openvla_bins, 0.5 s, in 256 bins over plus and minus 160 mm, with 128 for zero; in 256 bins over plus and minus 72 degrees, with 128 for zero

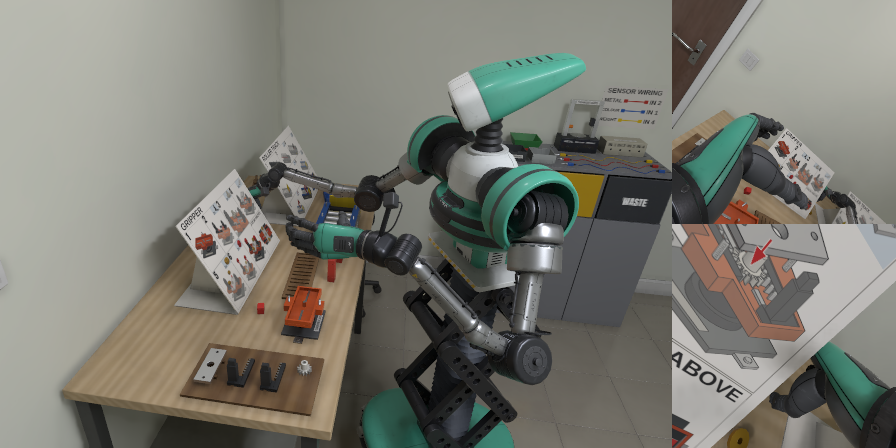R -321 -25 1715, -8 83 55, -99 -14 7, 38, tips 15 20 124, 24 73 125, 6 73 125, -10 41 66, -21 39 59. L -41 -12 1007, -36 -35 86, 93 -12 34, 96, tips 15 12 123, 21 -106 124, 4 -106 125, -13 -107 122, -28 -104 102. Base. Camera 1686, 3 -88 -47

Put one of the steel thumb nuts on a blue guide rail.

112 139 124 120 123 124 100 128 128 128 128 128 128 128 128 128 128 128 128 128 128 128 128 128 128 128 128 128 255 128 128 128 128 128 128 128 128 128 128 128 128 128 128 128 128 128 128
